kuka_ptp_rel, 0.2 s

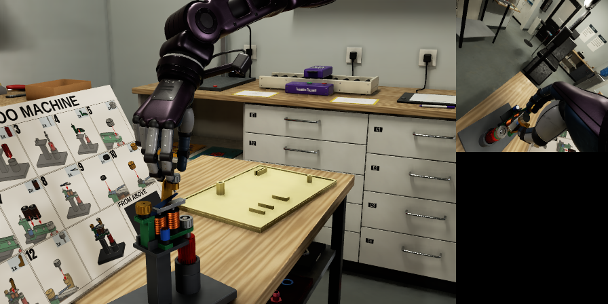R joints 75 13 -96 55 103 -41 -34, 597 34 201, 0 -1 -100, 42 91 -1, 32, tips 13 17 104, 20 61 105, 5 61 105, -8 33 54, -18 33 49. Torso joints 889. Base. Camera 551 677 402, -4 -96 -27, -100 4 0

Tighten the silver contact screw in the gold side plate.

PTP_REL {A1 -2.32, A2 -3.28, A3 6.80, A4 -8.75, A5 2.92, A6 -8.41, A7 -16.05}
GRIP(15.4)
SET_thumb({thumb_x 0.0, thumb_y 10.4, thumb_z 0.0})
SET_index({index_x 0.0, index_y -9.6, index_z 0.0})
SET_middle({middle_x 0.0, middle_y -10.1, middle_z 0.0})
SET_ring({ring_x 0.3, ring_y 0.7, ring_z 1.4})
SET_little({little_x -0.1, little_y -0.1, little_z 1.0})
